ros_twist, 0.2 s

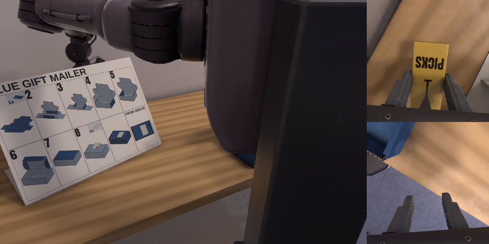R 421 -296 127, 0 0 -100, 94 -34 0, 40. L 502 543 69, 6 -3 -100, -50 -87 0, 44. Base. Camera -427 159 498, 89 4 -46, 5 -100 1

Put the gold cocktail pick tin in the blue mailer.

right_twist: {linear: {x: -0.001, y: 0.002, z: 0.001}, angular: {x: 0.00, y: 0.00, z: 0.00}}
right_gripper: {position: 0.040}
left_twist: {linear: {x: 0.042, y: -0.087, z: 0.053}, angular: {x: -0.01, y: 0.09, z: -0.03}}
left_gripper: {position: 0.039}
cmd_vel: {linear: {x: 0.000, y: 0.000}, angular: {z: 0.00}}
